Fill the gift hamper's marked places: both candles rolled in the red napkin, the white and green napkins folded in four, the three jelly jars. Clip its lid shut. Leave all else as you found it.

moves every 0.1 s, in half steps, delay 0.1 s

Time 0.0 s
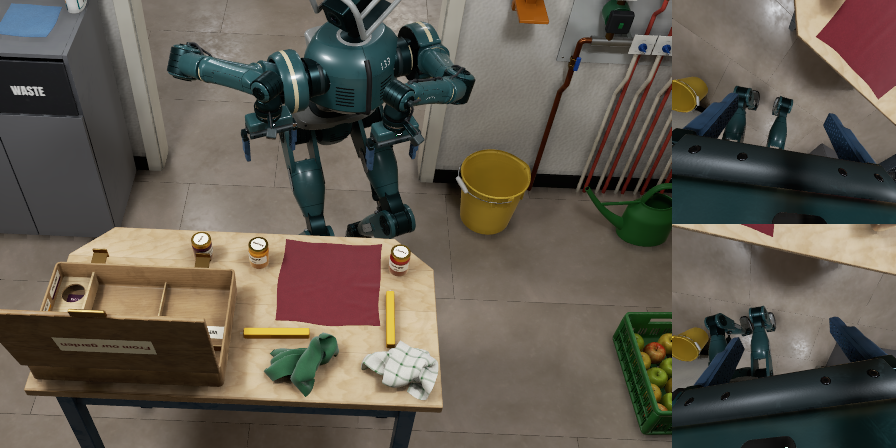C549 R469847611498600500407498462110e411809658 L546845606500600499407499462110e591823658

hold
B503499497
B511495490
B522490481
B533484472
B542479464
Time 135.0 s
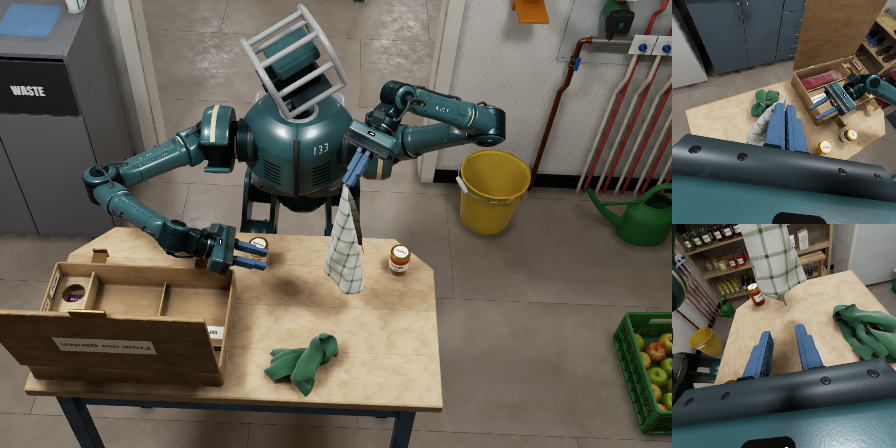C549 R472853529593538500500499400030e366846581 L515794536449557435421499561002e600804596

R510496493501492497500 L495498507500526500500
R510498493501490497500 L493500508500526500500
R510500493499490498500e517514477 L495500507501528502500
R510500493500490500500e520516478 L495502507501528502500
R510498493500490500500e522516477 L496500509500528500500
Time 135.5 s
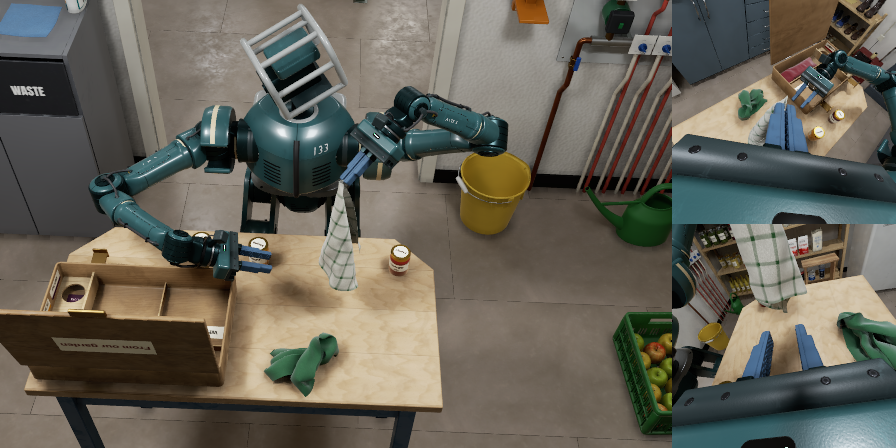C549 R475852527593536509511499401030e372849574 L513794538433556452441498581002e602810592

R511498492500490500500e524514476 L496500509500526500500
R511498492501490497500e521512480 L498500508500526500500
R510498493501490497500e520516483 L498500508500528500500
R510498493500492500500e522514482 L496498509500528500500
R511498492500492500503e524512481 L496500509500528500500
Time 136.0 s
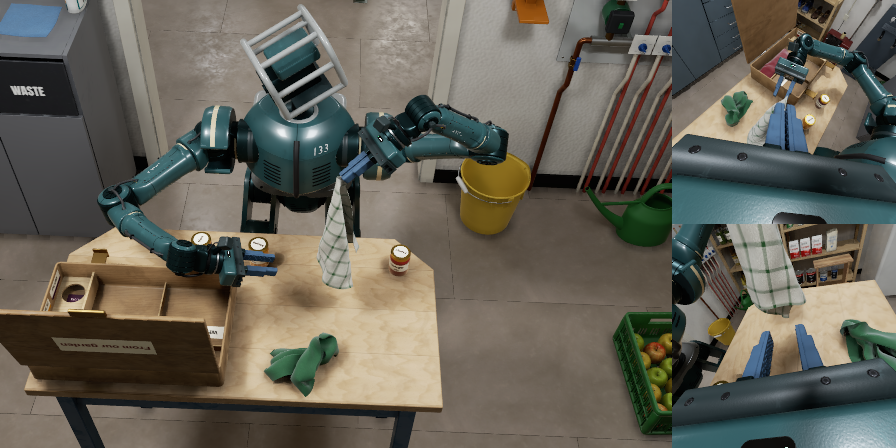C549 R477851525592536518520499402030e378853568 L513794540423556471464499593002e601812588

R511498492501490497500e524506481 L498502510500526500500
R510498493501490497500e524500481 L499502507500526500500
R510498493500490500496e525506482 L499500507500528500500
R510498493500490500500e528510481 L498500508500528500500
R510500493499490498500e526512484 L498502508500526500500
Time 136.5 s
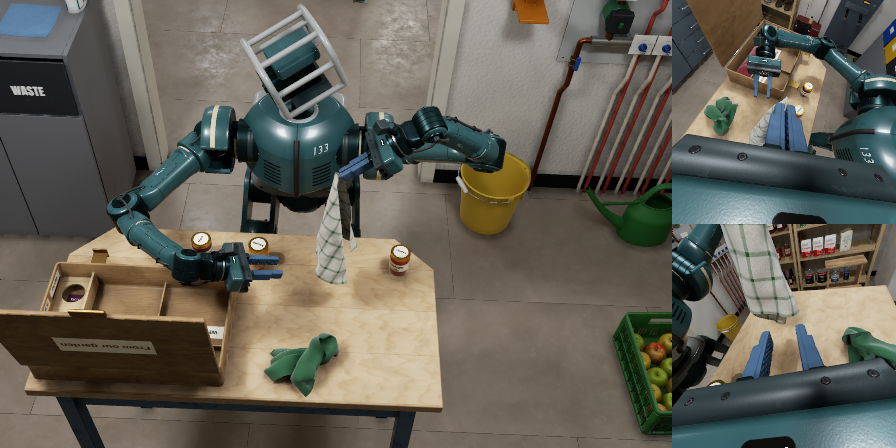C549 R480851524590534526528499404029e383854564 L512794542418556489486499599002e600814584

R510500493499490498500e527510483 L498500508500526500500
R510500493502490499500e527502483 L498498510500528500500
R511498492502490499500 L500500509500528500500e479508468
R510498493499490498500 L499500507500526500500e479512468
R510498493499492498500 L499500507500526500500
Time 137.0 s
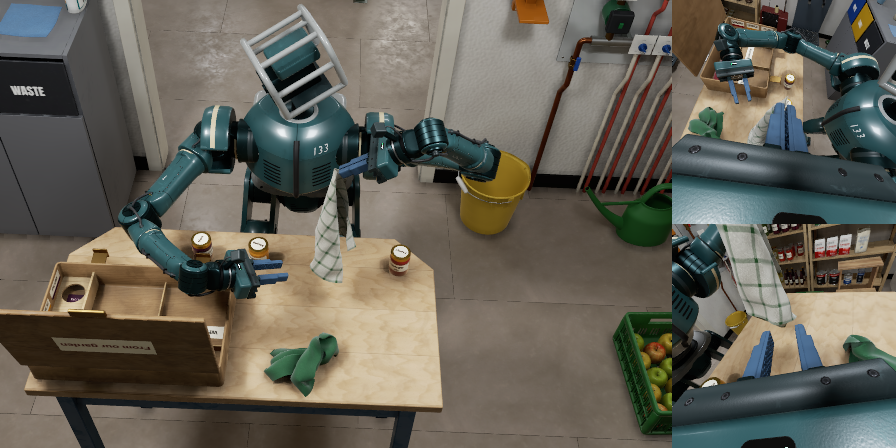C549 R482851522588533535537499407029e391855559 L512794545418556510512499599002e596815577

R510496493499492498500 L498500510500528500500e474510468
R510496493500490500500e533504485 L501500511500528500500e474510468
R510498493502490499500e534508487 L504502507502526499500
R509500495502490499500e532506488 L502502508502524499500
L500500504500516500500
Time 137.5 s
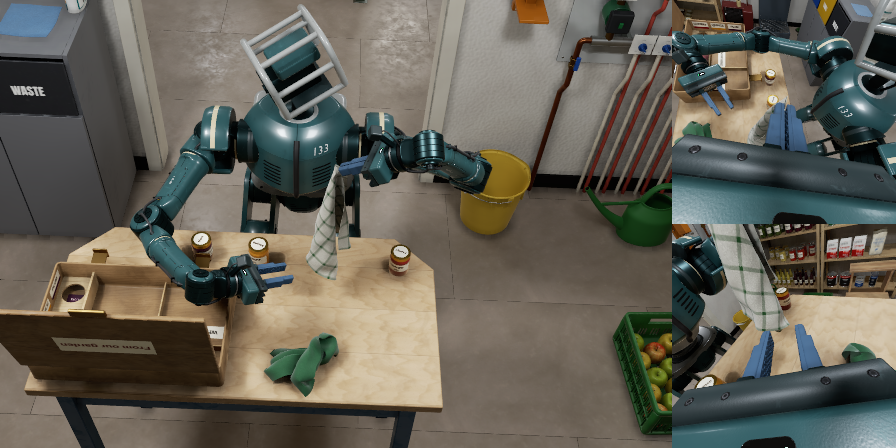C549 R485850520585532543545499411029e399856555 L512794547423556530536499593002e589818570

R502500499
hold
hold
hold
hold
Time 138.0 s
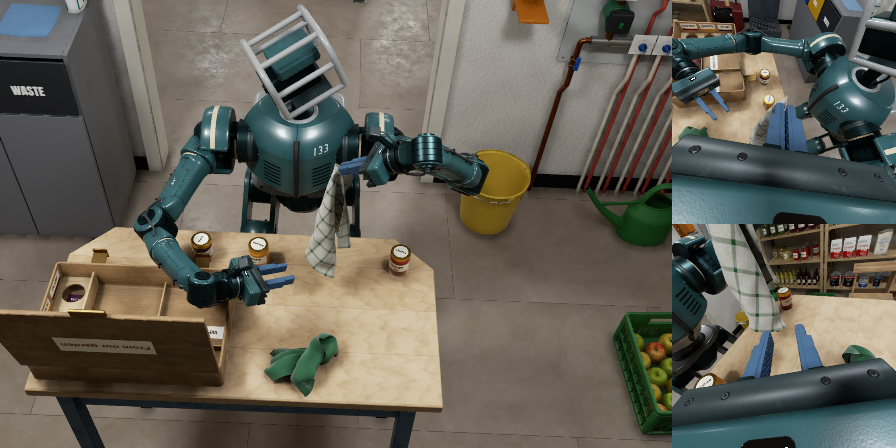C549 R485850519584532544547499412029e401856554 L512794547425556534540499591002e587818568

hold
hold
hold
hold
hold
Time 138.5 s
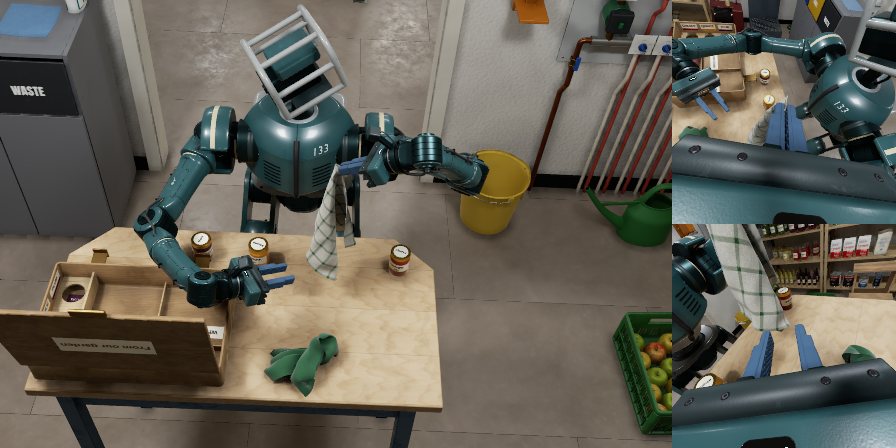C549 R485850519584532544547499412029e401856554 L512794547425556534540499592002e587818568

hold
hold
hold
hold
hold
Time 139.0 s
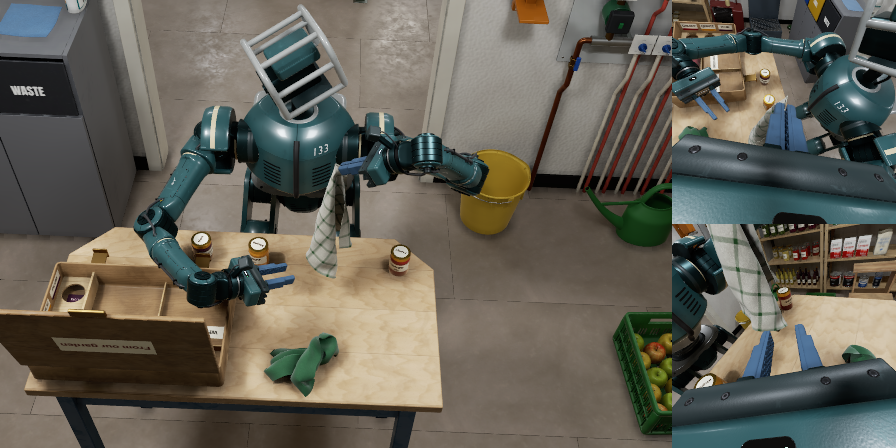C549 R485850519584532544547499412029e401856554 L512794547425556534540499592002e587818568

hold
hold
hold
hold
hold
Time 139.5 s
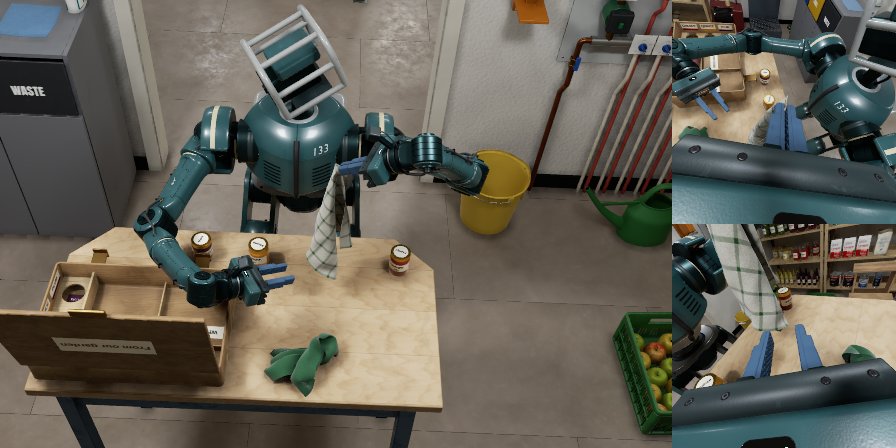C549 R485850519584532544547499412029e401856554 L512794547425556534540499592002e587818568

hold
hold
hold
hold
hold
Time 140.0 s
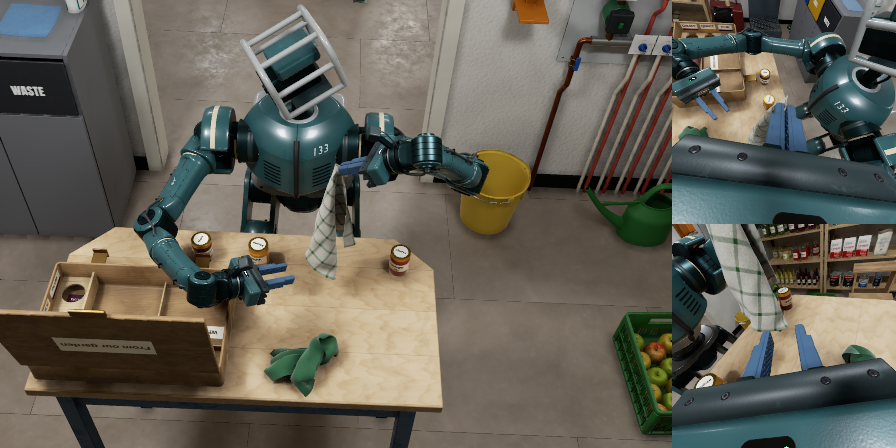C549 R485850519584532544547499412029e401856554 L512794547425556534540499592002e587818568

hold
hold
hold
hold
hold
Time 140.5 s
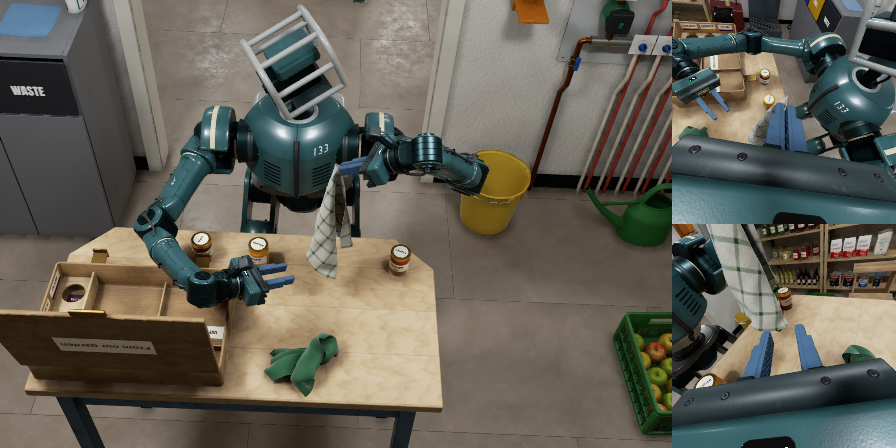C549 R485850519584532544547499412029e401856554 L512794547425556534540499592002e587818568

hold
hold
hold
hold
hold
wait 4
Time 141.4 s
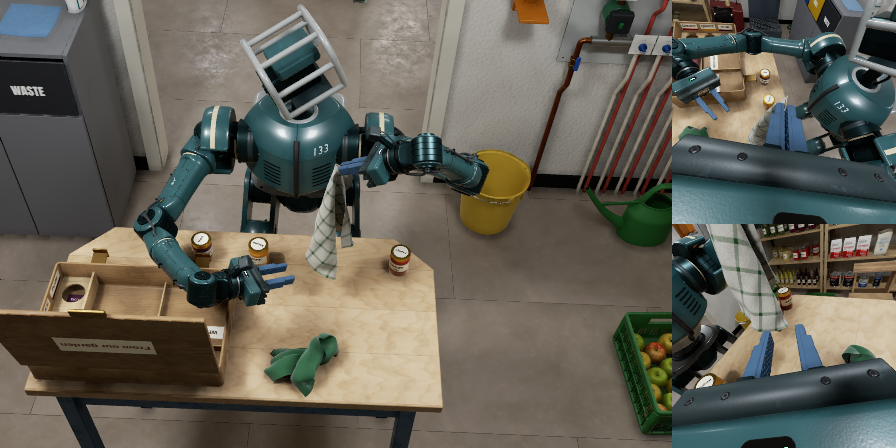C549 R485850519584532544547499412029e401856554 L512794547425556534540499592002e587818568

hold
hold
hold
hold
hold
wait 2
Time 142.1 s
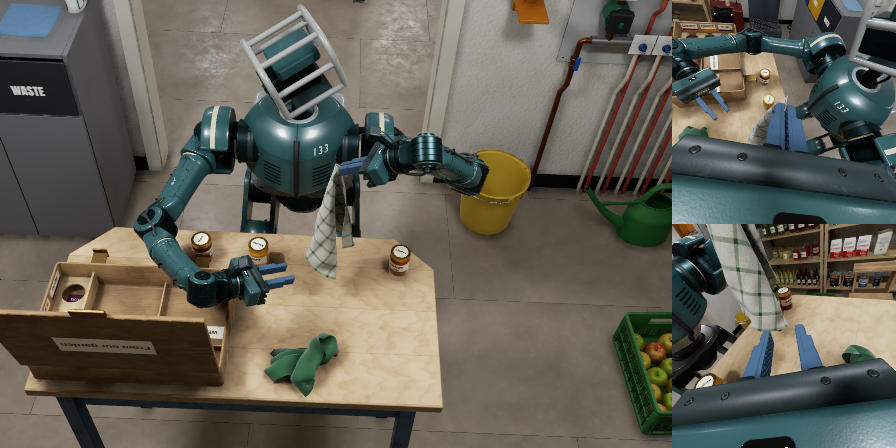C549 R485850519584532544547499412029e401856554 L512794547425556534540499592002e587818568

hold
hold
hold
hold
hold
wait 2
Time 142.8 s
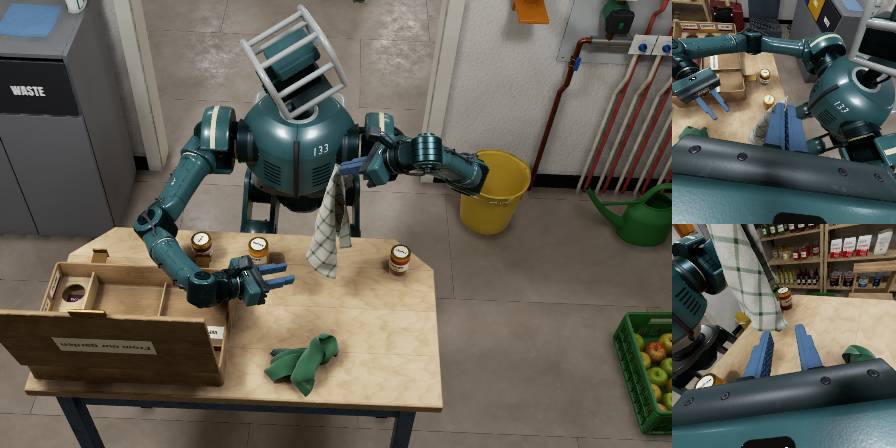C549 R485850519584532544547499412029e401856554 L512794547425556534540499592002e587818568

hold
hold
hold
hold
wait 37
R523496506501490497503
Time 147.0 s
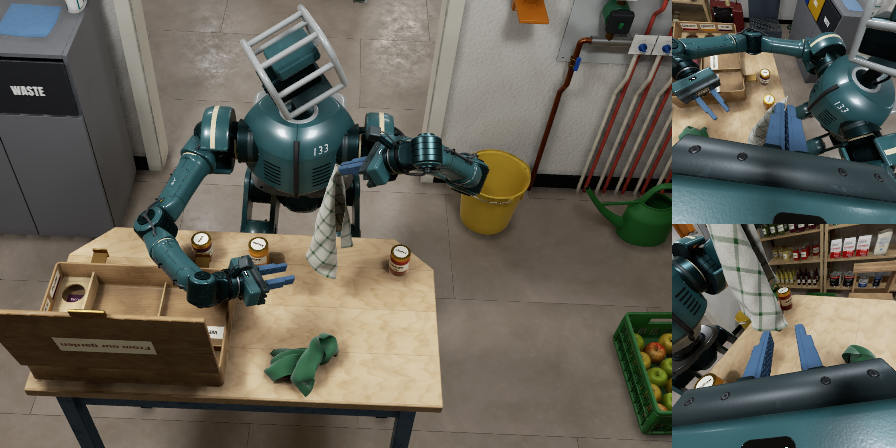C549 R485850519584532544547499412029e401856554 L512794547425556534540499592002e587818568

R546490514503480496496
R558490519503476496500
R556490520503478496492
R552488518503478496500
R551488516503478496500
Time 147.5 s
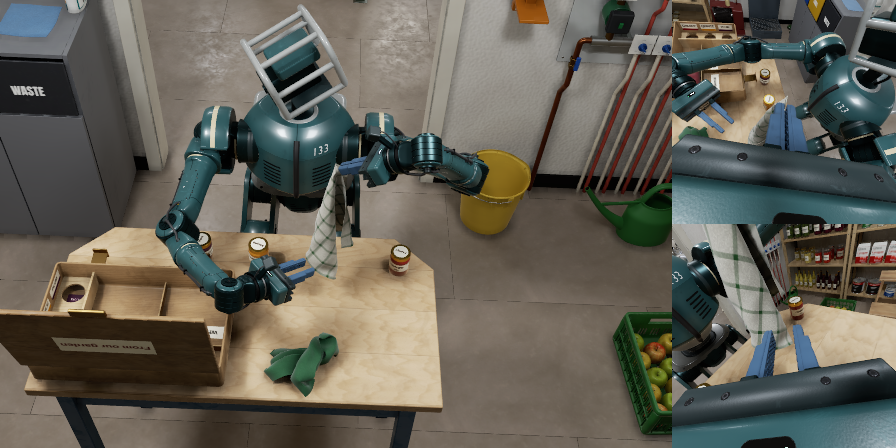C549 R497848524576528559562499421024e415854550 L512794547425556534540499592002e587818568

R551490516503478496500
R548490518503478496500
R539494522502486499503
R529500525502496499500e504504500
R520502525e483508498 L498500501
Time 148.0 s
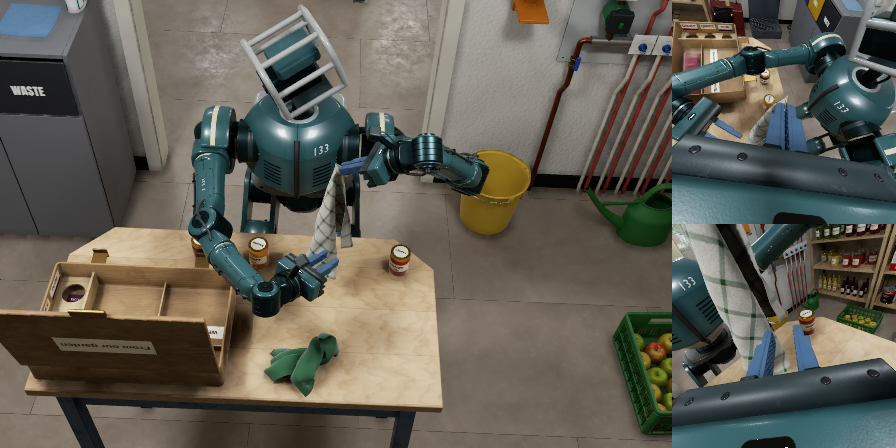C549 R509845529565525572574499433024e435850549 L513794547425556534540499592002e587818568

R518504522e487508498
R512502514500500500503e494510501
R503500505500500500503
R500500500500500500495
hold
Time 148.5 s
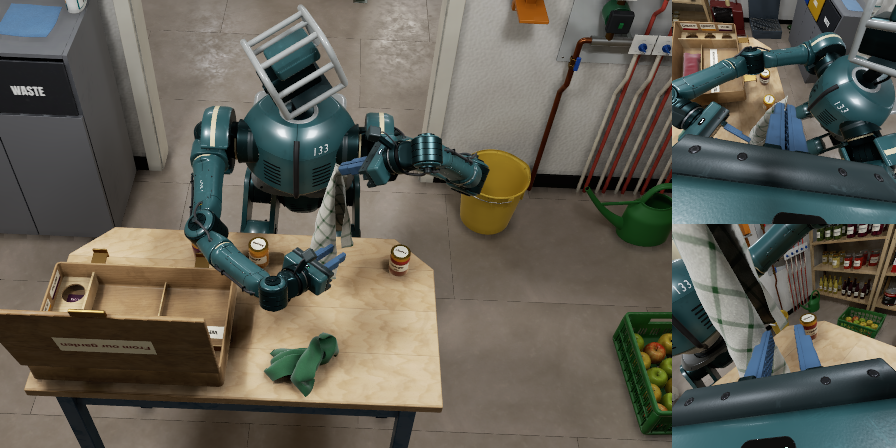C549 R512846533565524572574499433022e433852549 L512794547425556534540499592002e587818568

hold
hold
R506500506
R512502514
R516502517
R516502517
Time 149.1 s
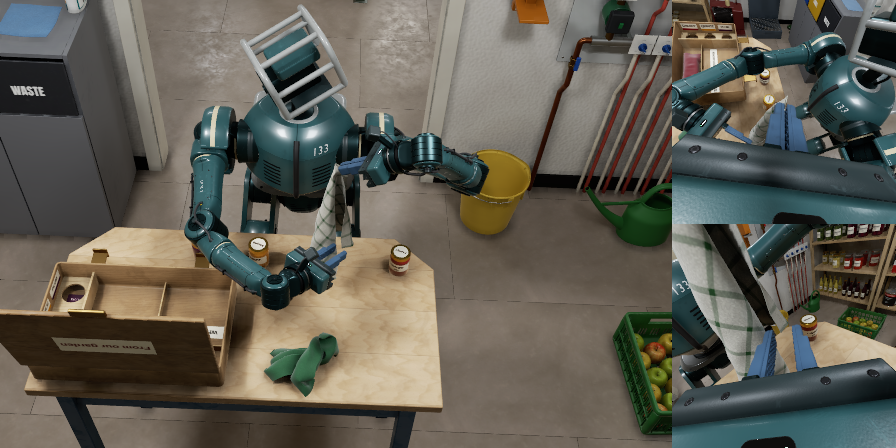C549 R514846534565525572574499433022e433852549 L512794547425556534540499592002e587818568

R516504517
R517504518
R516502517e504516503
R513500516e504516503
R508500511e503510501
